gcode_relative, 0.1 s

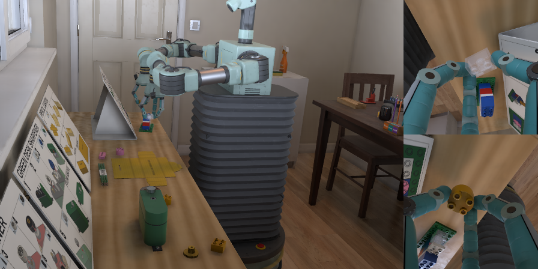R 413 -382 88, -1 0 -100, -100 5 1, 20, tips 0 -35 147, 8 5 147, -8 4 146. L 422 6 115, 4 -7 -100, 96 27 2, 19, tips 0 37 147, 7 -5 145, -6 -5 146. Base. Camera 686 1840 598, -25 -92 -29, -97 24 7

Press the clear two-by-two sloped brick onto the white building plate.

T1 G91 G1 X0.0 Y0.0 Z0.0 A0.0 B0.0 C0.0 S5.0
T2 G91 G1 X-2.2 Y-20.0 Z-1.0 A0.1 B0.1 C-2.8 S4.6
